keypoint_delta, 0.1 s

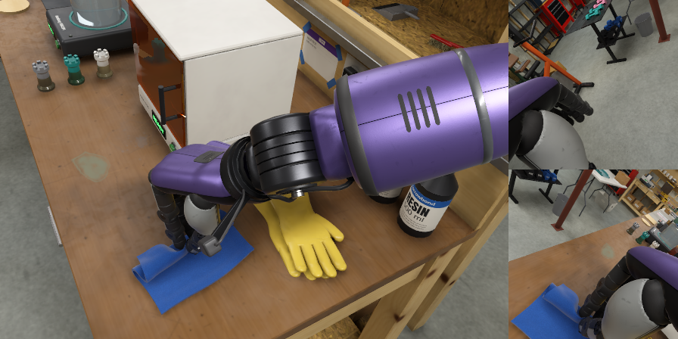R -66 657 482, -2 100 2, -75 -3 66, 0, tips 27 66 217, 38 91 221, 7 87 219, -22 88 213, -48 92 191. L -417 544 -252, 0 100 0, 97 0 -26, 168, tips 26 19 216, 37 -182 218, 7 -183 219, -22 -184 213, -49 -181 180. Camera 1582, 6 70 71, 100 -8 0

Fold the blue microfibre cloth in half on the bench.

R502500498t502527490i498481493m500493496r500500500l500500500 L500500500
